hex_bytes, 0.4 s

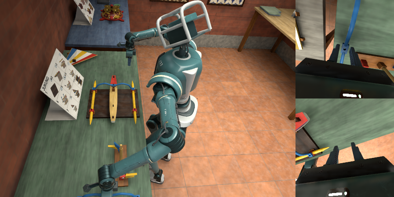R -55 922 1313, 1 100 1, 4 -1 100, 40. L -91 1013 361, 0 100 0, -7 0 100, 32. Base. Camera 1062, 7 70 71, 100 -9 0

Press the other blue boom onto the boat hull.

800800800800800800A3E8007FC812800800800FFF800800800
